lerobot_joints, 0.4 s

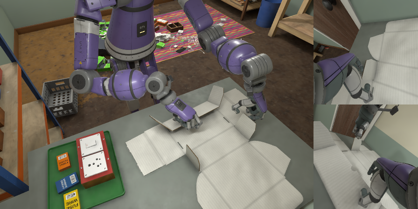R joints 38 30 -44 109 16 -61 29, 481 -64 31, 15 6 -99, 91 38 16, 30, tips 16 16 107, 16 78 107, 6 44 74, -10 40 66. L joints 66 4 -23 61 8 -99 59, 587 119 72, -29 -26 -92, -68 -62 39, 26, tips 16 -17 107, 17 -72 107, 6 -44 74, -10 -41 66. Torso joints 499. Base. Camera 820 -409 677, -58 35 -74, 54 84 -3
{"right_j1.pos": 38.3, "right_j2.pos": 30.0, "right_j3.pos": -44.1, "right_j4.pos": 108.9, "right_j5.pos": 16.1, "right_j6.pos": -61.0, "right_j7.pos": 29.3, "right_grip.pos": 31, "right_thumb_x.pos": 16.4, "right_thumb_y.pos": 16.1, "right_thumb_z.pos": 106.8, "right_index_x.pos": 16.0, "right_index_y.pos": 77.8, "right_index_z.pos": 107.1, "right_middle_x.pos": 6.2, "right_middle_y.pos": 43.6, "right_middle_z.pos": 74.2, "right_ring_x.pos": -10.1, "right_ring_y.pos": 40.4, "right_ring_z.pos": 66.1, "left_j1.pos": 65.8, "left_j2.pos": 3.7, "left_j3.pos": -23.4, "left_j4.pos": 60.7, "left_j5.pos": 8.4, "left_j6.pos": -99.0, "left_j7.pos": 58.7, "left_grip.pos": 27, "left_thumb_x.pos": 16.0, "left_thumb_y.pos": -16.7, "left_thumb_z.pos": 106.6, "left_index_x.pos": 16.7, "left_index_y.pos": -72.0, "left_index_z.pos": 107.0, "left_middle_x.pos": 6.2, "left_middle_y.pos": -43.8, "left_middle_z.pos": 74.3, "left_ring_x.pos": -10.1, "left_ring_y.pos": -40.5, "left_ring_z.pos": 66.2, "t1.pos": 499.4, "forward.pos": 0.0, "left.pos": 0.0, "turn_left.pos": 0.0}

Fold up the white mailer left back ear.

{"right_j1.pos": 38.0, "right_j2.pos": 29.8, "right_j3.pos": -44.2, "right_j4.pos": 108.2, "right_j5.pos": 15.8, "right_j6.pos": -60.1, "right_j7.pos": 29.3, "right_grip.pos": 31, "right_thumb_x.pos": 17.7, "right_thumb_y.pos": 15.7, "right_thumb_z.pos": 106.9, "right_index_x.pos": 16.0, "right_index_y.pos": 77.8, "right_index_z.pos": 107.1, "right_middle_x.pos": 6.2, "right_middle_y.pos": 42.8, "right_middle_z.pos": 74.3, "right_ring_x.pos": -10.1, "right_ring_y.pos": 40.4, "right_ring_z.pos": 66.5, "left_j1.pos": 61.8, "left_j2.pos": 6.8, "left_j3.pos": -33.6, "left_j4.pos": 71.7, "left_j5.pos": 11.0, "left_j6.pos": -95.7, "left_j7.pos": 54.5, "left_grip.pos": 29, "left_thumb_x.pos": 16.4, "left_thumb_y.pos": -16.8, "left_thumb_z.pos": 106.5, "left_index_x.pos": 16.3, "left_index_y.pos": -77.3, "left_index_z.pos": 107.6, "left_middle_x.pos": 6.2, "left_middle_y.pos": -43.7, "left_middle_z.pos": 74.9, "left_ring_x.pos": -10.1, "left_ring_y.pos": -40.5, "left_ring_z.pos": 66.1, "t1.pos": 499.7, "forward.pos": 0.0, "left.pos": 0.1, "turn_left.pos": 0.0}
